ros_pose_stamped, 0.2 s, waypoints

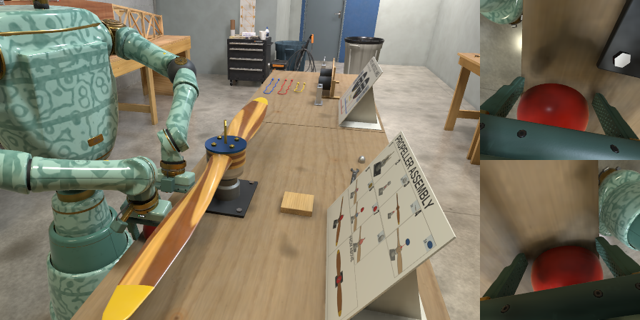R 488 -172 874, -4 20 -98, -98 -18 0, 100. L 470 -67 876, 4 -21 -98, 98 18 0, 100. Base. Camera 967 -705 1433, -37 82 -44, 91 42 0
right_pose: {position: {x: 0.4884, y: -0.1718, z: 0.8740}, orientation: {x: -0.765, y: 0.636, z: 0.079, w: 0.066}}
right_gripper: {position: 0.1001}
left_pose: {position: {x: 0.4696, y: -0.0666, z: 0.8763}, orientation: {x: 0.636, y: 0.764, z: -0.066, w: 0.082}}
left_gripper: {position: 0.0997}
base: {forward: 0.0000, left: 0.0000, turn_left: 0.000}

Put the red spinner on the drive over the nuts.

right_pose: {position: {x: 0.4888, y: -0.1719, z: 0.8745}, orientation: {x: -0.765, y: 0.636, z: 0.078, w: 0.066}}
right_gripper: {position: 0.0851}
left_pose: {position: {x: 0.4700, y: -0.0668, z: 0.8758}, orientation: {x: 0.636, y: 0.765, z: -0.066, w: 0.082}}
left_gripper: {position: 0.0847}
